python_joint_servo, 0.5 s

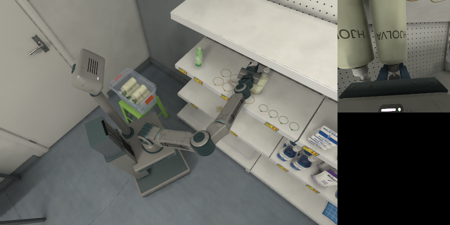R joints 56 59 86 87 -5 8 -53, 776 21 1062, 81 58 -11, -58 82 1, 28. Torso joints 330. Base. Camera 83 -446 1890, 13 45 -88, 90 -43 -9
arm.servo_j([0.979, 1.025, 1.506, 1.512, -0.091, 0.135, -0.928])
arm.gripper.move(0.028)
torso.move(0.330)
base.move(0.000, 0.000, 0.000)

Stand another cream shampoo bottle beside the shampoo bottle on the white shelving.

arm.servo_j([0.974, 1.009, 1.488, 1.525, -0.085, 0.097, -0.917])
arm.gripper.move(0.018)
